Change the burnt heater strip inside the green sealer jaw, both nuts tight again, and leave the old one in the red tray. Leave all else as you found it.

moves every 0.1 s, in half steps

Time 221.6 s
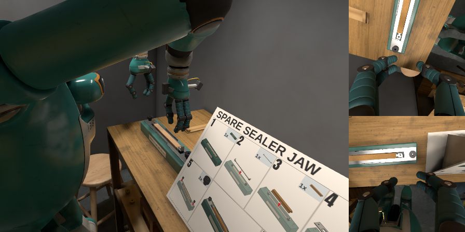C525 R503578397500600500548500412040t500471646i512528646m488528646e505496327 L467577459501600500427501431040t500529646i512472646m488472647e415521513

hold
hold
hold
hold
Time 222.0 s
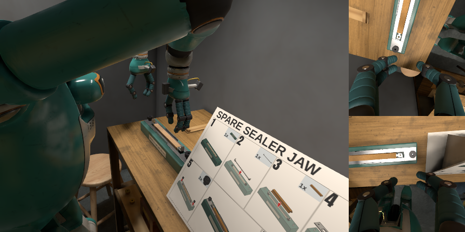C525 R503578397500600500548500412040t500471646i512528646m488528646e505496327 L467577459501600500427501431040t500529646i512472646m488472647e415521513

hold
hold
hold
hold
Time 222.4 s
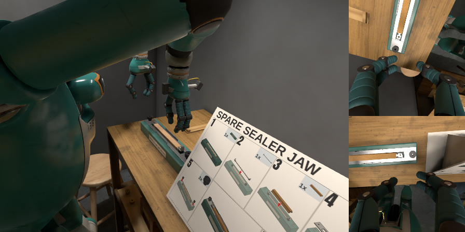C525 R503578397500600500548500412040t500471646i512528646m488528646e505496327 L467577459501600500427501431040t500529646i512472646m488472647e415521513

done
